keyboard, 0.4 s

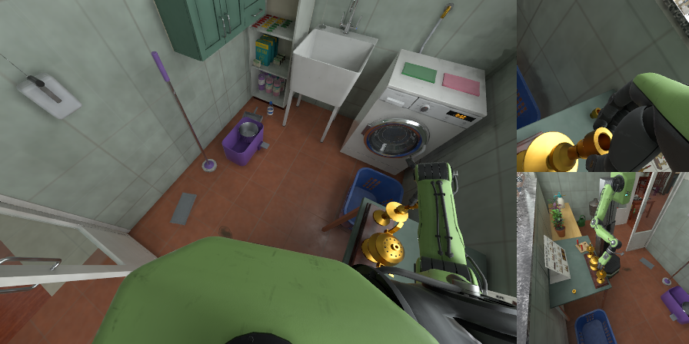R 610 634 206, 1 98 -19, 100 -2 -4, 27, tips 15 24 124, 23 67 125, 6 66 126, -10 40 65. Base. Camera 932, 0 88 48, 100 0 0

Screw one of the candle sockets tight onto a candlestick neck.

> s2 i10 e32 l2 x18 thumb 2 18 -8 index -1 -9 -3 middle -1 -10 -4 ring 0 0 -5
